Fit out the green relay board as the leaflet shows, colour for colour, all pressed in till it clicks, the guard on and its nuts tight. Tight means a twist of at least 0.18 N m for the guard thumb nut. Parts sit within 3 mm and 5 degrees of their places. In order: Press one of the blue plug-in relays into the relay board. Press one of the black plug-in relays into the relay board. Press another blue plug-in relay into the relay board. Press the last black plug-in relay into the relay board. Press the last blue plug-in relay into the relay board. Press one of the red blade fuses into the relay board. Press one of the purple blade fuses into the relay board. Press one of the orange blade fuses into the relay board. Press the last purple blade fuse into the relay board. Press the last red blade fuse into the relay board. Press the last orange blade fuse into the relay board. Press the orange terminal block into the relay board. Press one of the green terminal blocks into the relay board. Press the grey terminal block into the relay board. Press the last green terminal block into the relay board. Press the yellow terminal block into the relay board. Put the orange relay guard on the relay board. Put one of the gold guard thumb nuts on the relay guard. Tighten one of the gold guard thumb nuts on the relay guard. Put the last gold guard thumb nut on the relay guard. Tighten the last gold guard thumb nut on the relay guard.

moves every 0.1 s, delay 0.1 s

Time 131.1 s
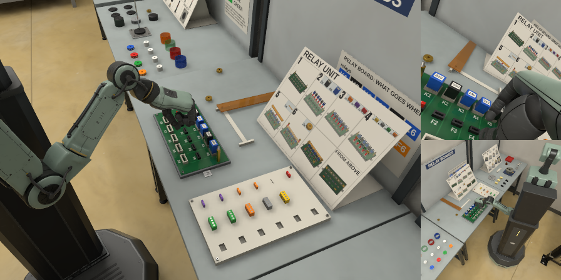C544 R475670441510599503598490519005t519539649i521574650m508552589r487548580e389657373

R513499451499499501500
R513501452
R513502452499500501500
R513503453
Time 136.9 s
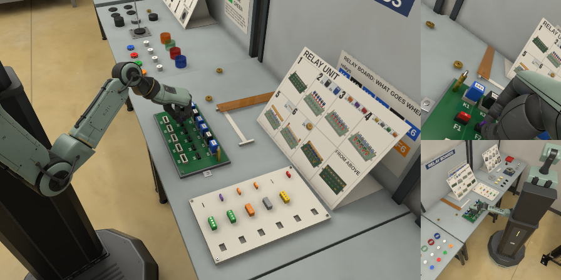C544 R471681464510599503597490524000t519547648i522566651m509554576r487552567e393655382

R499506499500503498500t505526489i505473487
R498508499501505496500t505526489i505473487m499500500
R498510500500503497500m500500499r500500499
R499511500500501497500i504472487
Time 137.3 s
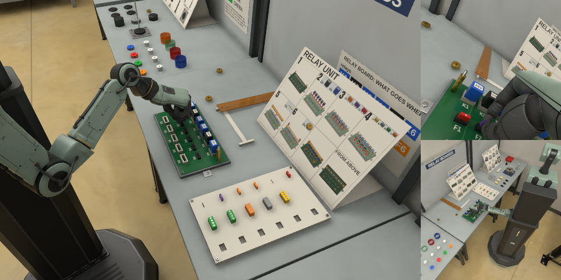C544 R471682464513599504597486520000t519548648i523565650m508554577r487551568e392656382

R499510499
hold
R501503499499500502500
R501500500498500504500
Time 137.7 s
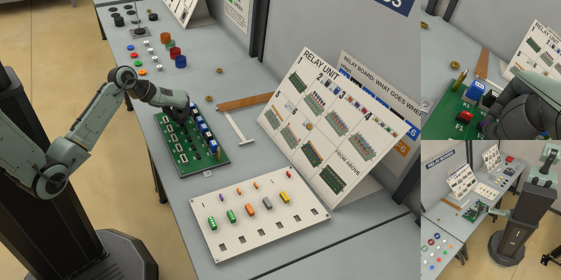C544 R471683464516599504597483519000t518549648i522566650m509554576r487551567e391656380

R501500500
hold
R500500499500500501500
hold
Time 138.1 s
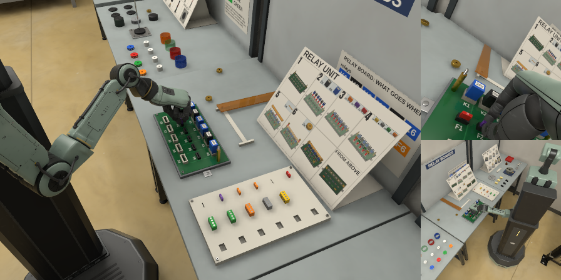C544 R471683464513599503597487520000t519548648i522565650m509554576r487551567e392656382

R500500500500500500500
Rt505519493i504479491
Rt502507498i501493498
Rt500499500i499500500
